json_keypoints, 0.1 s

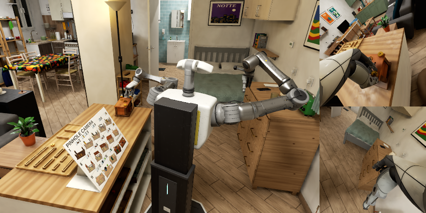R 546 -238 327, 0 0 -100, 100 0 0, 104, tips 9 -10 133, 25 112 135, 7 113 135, -11 113 131. L 418 697 121, 0 0 -100, 90 -45 1, 16, tips 16 -34 134, 26 -65 136, 7 -67 136, -11 -46 60. Base. Camera -930 -368 808, 79 44 -42, 49 -87 0
{"right": {"points": [545.9, -237.9, 447.1, 483.8, -238.0, 327.3, 607.5, -238.0, 327.0], "thumb": [8.8, -10.0, 133.1], "index": [24.9, 112.2, 134.9], "middle": [6.5, 112.7, 135.3], "ring": [-11.4, 113.1, 131.3]}, "left": {"points": [417.6, 697.2, 240.9, 434.3, 688.6, 121.0, 401.8, 704.8, 120.8], "thumb": [15.8, -33.7, 134.2], "index": [26.2, -65.4, 135.7], "middle": [7.5, -66.9, 135.6], "ring": [-10.7, -46.2, 60.0]}, "base": [0.0, 0.0, 0.000]}

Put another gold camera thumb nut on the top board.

{"right": {"points": [546.1, -238.5, 446.8, 484.2, -238.5, 326.9, 607.9, -238.5, 326.8]}, "left": {"points": [418.9, 694.8, 240.3, 426.0, 686.7, 120.3, 412.8, 703.6, 120.3], "thumb": [12.7, -47.5, 130.1], "index": [24.8, -59.0, 133.5], "middle": [7.1, -59.7, 133.0], "ring": [-10.7, -45.8, 60.2]}, "base": [0.1, 0.1, 0.000]}
